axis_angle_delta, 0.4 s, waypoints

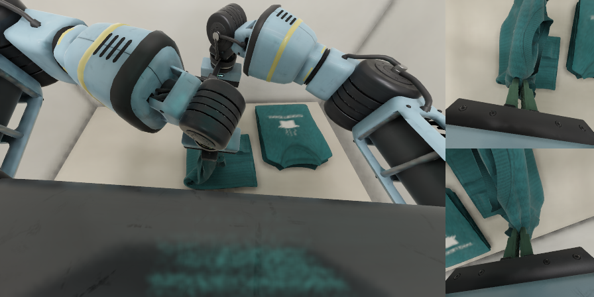R 563 50 1032, 10 14 -99, 0 99 14, 5. L 353 51 1034, 34 11 -93, 0 -99 -12, 7. Base. Camera 141 5 1374, 53 4 -85, 7 -100 0

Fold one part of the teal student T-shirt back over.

right position: 0.9 -0.7 6.0; rotation: 0.45 -0.10 -0.89 9.4; gripper: 0.0
left position: 1.1 2.2 5.9; rotation: 0.48 -0.04 -0.87 9.1; gripper: 0.6
base: 0.0 0.0 0.0
